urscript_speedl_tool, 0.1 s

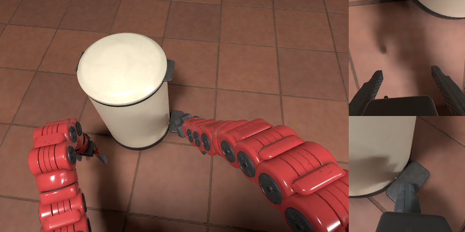R 4 810 397, -28 80 53, 88 0 47, 0. L -294 807 255, 0 100 0, 99 0 -13, 80. Camera 891, -1 89 46, 100 1 0

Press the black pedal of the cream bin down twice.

speedl(in_tool([-0.015, 0.002, 0.037, 0.00, 0.00, 0.00]), a=5) # right
rq_move(255) # right
speedl(in_tool([-0.001, -0.001, 0.000, 0.00, 0.00, 0.00]), a=5) # left
rq_move(0) # left
